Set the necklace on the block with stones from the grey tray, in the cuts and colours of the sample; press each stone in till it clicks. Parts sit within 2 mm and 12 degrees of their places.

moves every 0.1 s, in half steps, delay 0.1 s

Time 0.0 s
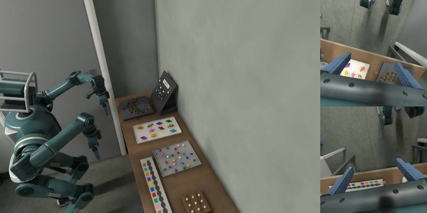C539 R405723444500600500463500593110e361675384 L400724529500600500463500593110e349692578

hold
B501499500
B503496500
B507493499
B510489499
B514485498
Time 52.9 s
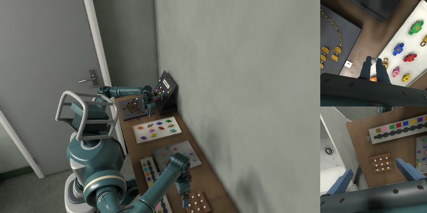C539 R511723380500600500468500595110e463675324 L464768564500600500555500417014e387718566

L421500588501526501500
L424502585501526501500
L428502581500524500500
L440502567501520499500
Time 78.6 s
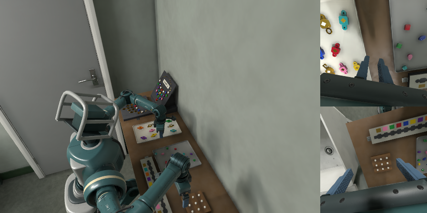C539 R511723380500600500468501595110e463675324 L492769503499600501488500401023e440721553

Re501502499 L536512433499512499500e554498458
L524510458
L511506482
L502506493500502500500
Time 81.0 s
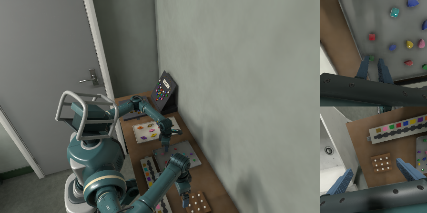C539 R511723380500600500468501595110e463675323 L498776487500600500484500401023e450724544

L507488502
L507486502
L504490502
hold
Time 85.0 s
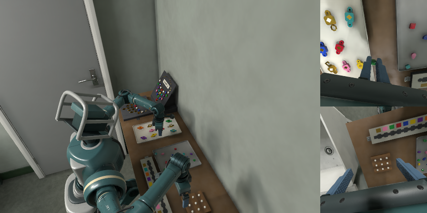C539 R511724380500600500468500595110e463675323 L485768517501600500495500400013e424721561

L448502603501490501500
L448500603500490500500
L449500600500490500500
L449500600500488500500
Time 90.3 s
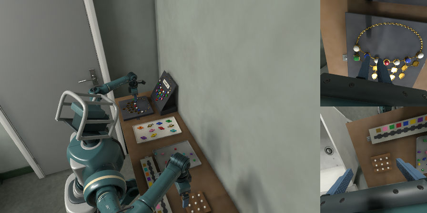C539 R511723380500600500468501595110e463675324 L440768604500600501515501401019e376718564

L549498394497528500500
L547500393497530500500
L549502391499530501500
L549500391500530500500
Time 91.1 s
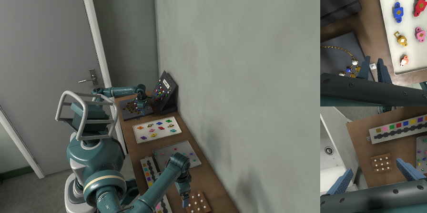C539 R511723380500600500468501595110e463675324 L459768562501600500475501403019e382719565

L549500394500530500500e569504507
L547500395500530500500e573508502
L549500394500530500500
L549500394497528500500
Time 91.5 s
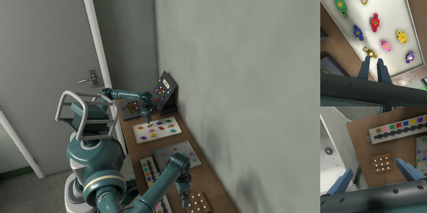C539 R511723380500600500468501595110e463675324 L470768537500600501452500412019e401722566

L549500394497528500500
L549500394500530500500
L547500395500530500500
L549500394500530500500e603504461
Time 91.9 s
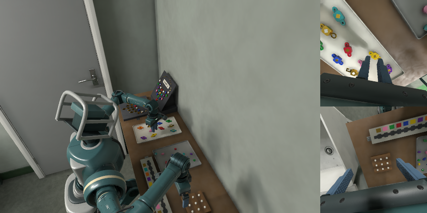C539 R511723380500600500468501595110e463675324 L480768515500600500435500424019e422725561

L549500394500530500500e601502452
L549500394500530500500e597500445
L547500395499528499500
L549502394499528499500
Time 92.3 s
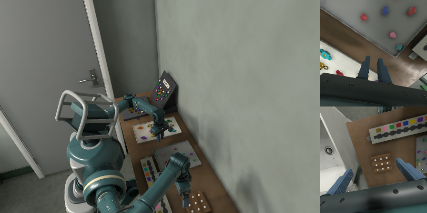C539 R511724380500600500468501595110e463675323 L490768493500600500420500440019e443725550

L549498394499530499500
L546500394500530500500
L547502395500530500500
L549506394499530499500
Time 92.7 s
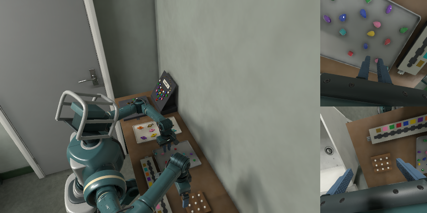C539 R511723380500600499468501595110e463675324 L499768473499600500410500456019e456725537

L546510400499528499500
L543512408499526499500
L532512432499518499500
L521510458499512499500
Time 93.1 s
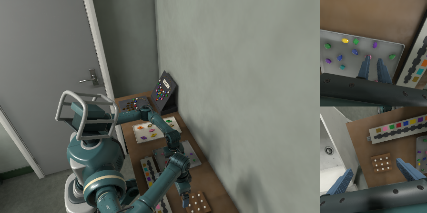C539 R511723380500600500468501595110e463675324 L508770453499600500403499475019e467724518

L511508482
hold
L500500500
hold
L500502500
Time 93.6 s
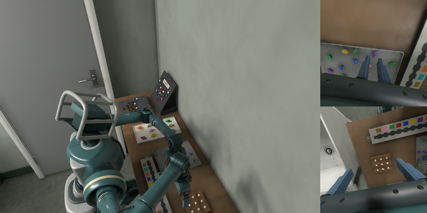C539 R511723380500600500468501595110e463675323 L510771449500600500402500478019e470725512

L501514499500496500500
L500528497500494500500
L500534497
L499532499500498500500
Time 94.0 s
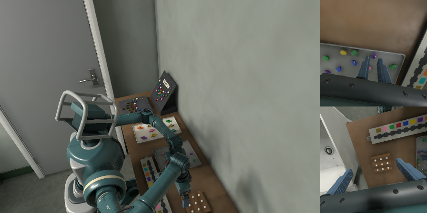C539 R511723380500600500468500595110e463675323 L510775449500600500403500476019e469726512

L500524500
L500514500
L500506500
hold
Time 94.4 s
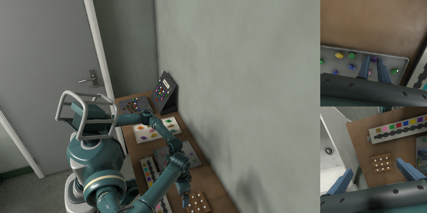C539 R511723380500600500468500595110e463675323 L510779449500600500403500475019e469729512

hold
hold
L500500500500500500481
hold
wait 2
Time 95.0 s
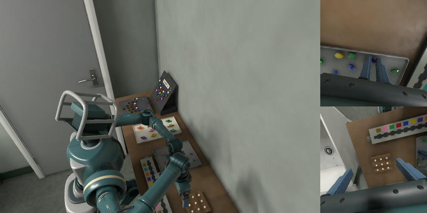C539 R511723380500600500468500595110e463675323 L510779449500600500403500475012e469729512

L500492500
L500478500
L497464506500498500500
L491456520501494499500
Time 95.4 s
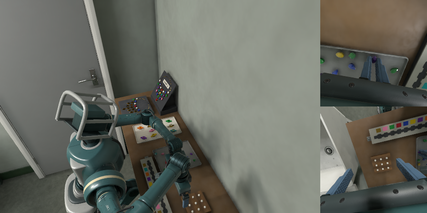C539 R511723380500600500468500595110e463675323 L510777449500600500403500475012e469728512

L479460542500488500500
L467470567500482500500
L456480588501476501500
L451488597501472501500
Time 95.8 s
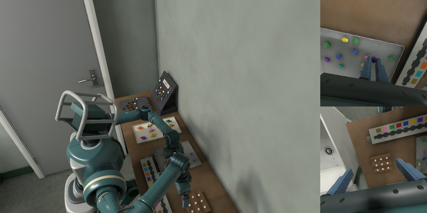C539 R511724380500600500468500595110e463675323 L505769459501600500406501465012e464724525

L449494600500470503500
L449500600499470501500
L450500602500472500500
L448500603501472501500
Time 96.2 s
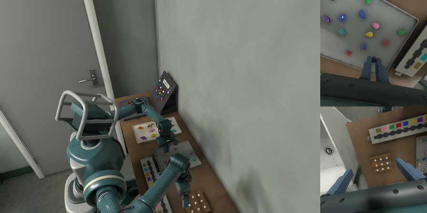C539 R511723380500600500468500595110e463675323 L494768480501600499416500446012e450725544

L449500600501470501500
L449502600501470501500
L450500602500472500500
L450500602499472501500
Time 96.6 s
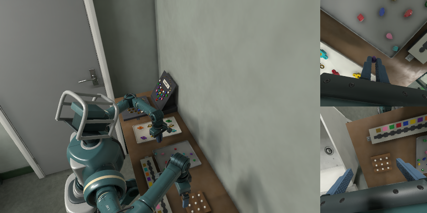C539 R511723380500600500468500595110e463675323 L484768501501600500429501430012e431725558

L450500602499470501500
L449500600501470501500
L449500600501470501500
L450500602501472501500
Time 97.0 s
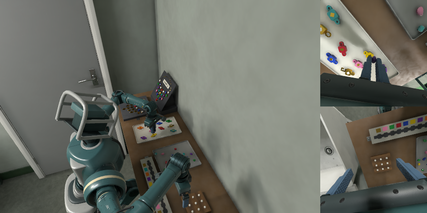C539 R511723380500600500468500595110e463675323 L474768520500600500443500418012e414724564

L450500602500472500500
L450500602500470500500
L450500599500470500500
L450500599501472501500
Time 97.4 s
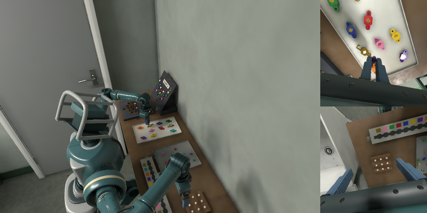C539 R511723380500600500468500595110e463675323 L462767543500600499464500407012e389721566

L449500600501472501500
L450500602500472500500
L450500602501470499500
L450500599501470499500
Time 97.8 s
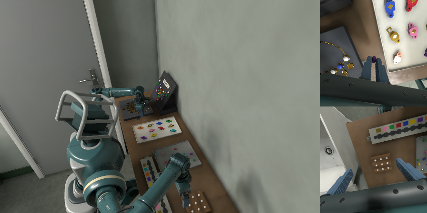C539 R511723380500600500468500595110e463675323 L453768562500600499482499402012e378718564

L450500599500472500500
L450500602500472500500
L450502602501470501500
L448500603501470501500
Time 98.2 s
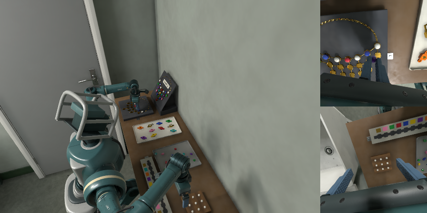C539 R511723380500600500468500595110e463675323 L443768583500600499502499400012e370716562

L450500599501472501500
L453502593501474499500
L462504577501478499500
L474502554501484501500
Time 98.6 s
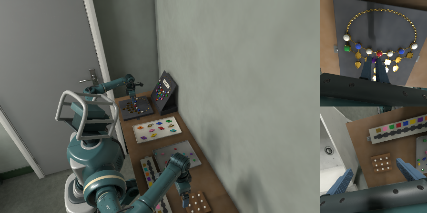C539 R511723380500600500468500595110e463675323 L431768606501600499525499403012e370715562

L488502528501492501500
L494500511
hold
hold
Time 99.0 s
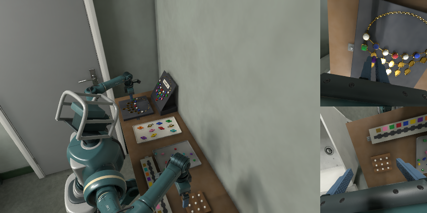C539 R511723380500600500468500595110e463675323 L428768611500600500531500405012e371716562

hold
L500512500500496500500
L499524499500494500500
L499526499
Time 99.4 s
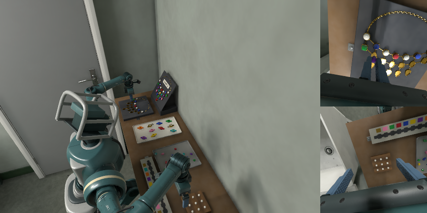C539 R511723380500600500468500595110e463675323 L428770611500600500533500405012e371716562

L499522499
L500516500
L500512500
L500512500
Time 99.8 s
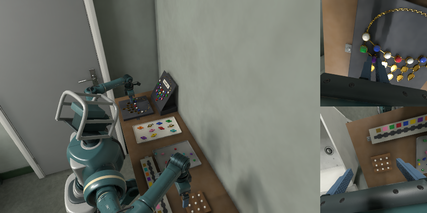C539 R511723380500600500468501595110e463675323 L428774611500600500533500406012e371716562

L500512500
hold
hold
L500506500
L500500500
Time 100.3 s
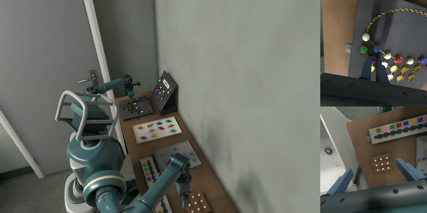C539 R511724380500600500468500595110e463675323 L428774611500600500533500406012e371716562

hold
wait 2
L500502500
L500504500500500500515
L500504500500500500506
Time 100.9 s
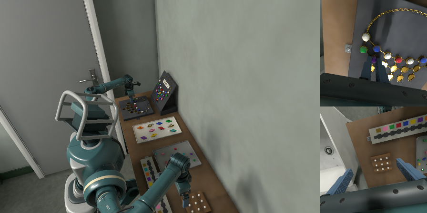C539 R511723380500600500468500595110e463675323 L428774611500600500533500406012e371716562

hold
hold
L500498500
L500484500
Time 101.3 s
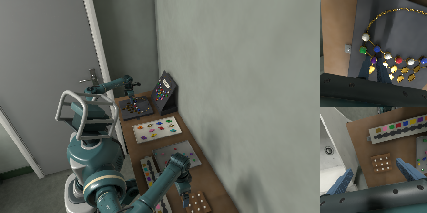C539 R511723380500600500468500595110e463675323 L428774611500600500533500406018e371716562

L503470497
L506470486
L512478469500498500505
L525486441500496500500
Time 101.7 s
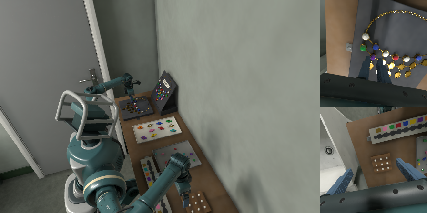C539 R511723380500600500468501595110e463675323 L429770610500600500533500406018e370715562

L535492415499494501500
L542496398499494501500
L543498394500494500500
L546498391500494500500
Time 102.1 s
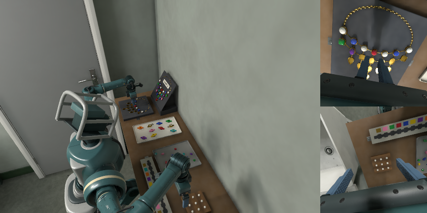C539 R511723380500600500468501595110e463675323 L436768591500600500537501407023e367714561

L546500391497494500500
L546502388497494500500
L545500390499494499500
L545500393500494500500
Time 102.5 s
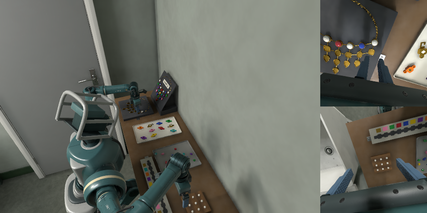C539 R511723380500600500468501595110e463675324 L446768568500600501541500409023e372715563

L546500391499494501500
L548500390499494501500
L546500391497494500500e577522515
L543500391499494499500e585520508
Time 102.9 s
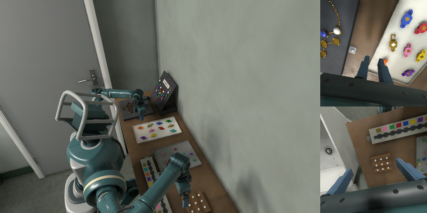C539 R511723380500600500468501595110e463675324 L455768545500600501545501411023e386721566

L545500390500494500500e597526505
L545502390499494501500
L546500391499494501500
L545500390500494500500
